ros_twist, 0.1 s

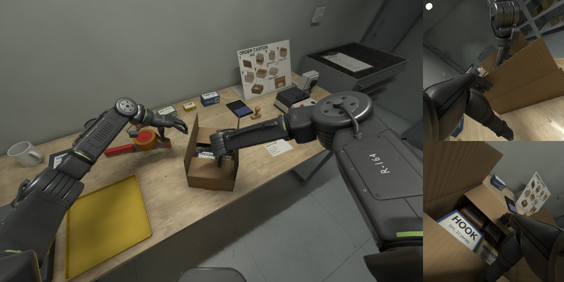R 558 -39 972, -1 -5 -100, 99 -12 0, 81, tips 13 -31 89, 18 110 90, 3 111 91, -11 111 88, -26 105 69. L 594 150 1044, 6 -26 -96, -22 94 -26, 81, tips 13 10 103, 18 -89 104, 3 -90 105, -10 -90 102, -23 -88 86. Base. Head 0 49. Camera 133 1 1538, 66 0 -75, 0 -100 0

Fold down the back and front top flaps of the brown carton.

right_twist: {linear: {x: 0.000, y: 0.000, z: 0.000}, angular: {x: 0.00, y: 0.00, z: 0.00}}
right_gripper: {position: 0.081}
right_thumb: {thumb_x: 0.000, thumb_y: 0.000, thumb_z: 0.000}
right_index: {index_x: 0.000, index_y: 0.000, index_z: 0.000}
right_middle: {middle_x: 0.000, middle_y: 0.000, middle_z: 0.000}
right_ring: {ring_x: 0.000, ring_y: 0.000, ring_z: 0.000}
right_little: {little_x: 0.000, little_y: 0.000, little_z: 0.000}
left_twist: {linear: {x: -0.004, y: -0.076, z: 0.017}, angular: {x: 0.00, y: 0.00, z: 0.00}}
left_gripper: {position: 0.081}
left_thumb: {thumb_x: 0.000, thumb_y: 0.000, thumb_z: 0.000}
left_index: {index_x: 0.000, index_y: 0.000, index_z: 0.000}
left_middle: {middle_x: 0.000, middle_y: 0.000, middle_z: 0.000}
left_ring: {ring_x: 0.000, ring_y: 0.000, ring_z: 0.000}
left_little: {little_x: 0.000, little_y: 0.000, little_z: 0.000}
cmd_vel: {linear: {x: 0.000, y: 0.000}, angular: {z: 0.00}}
head: {pan: 0.00, tilt: 0.00}
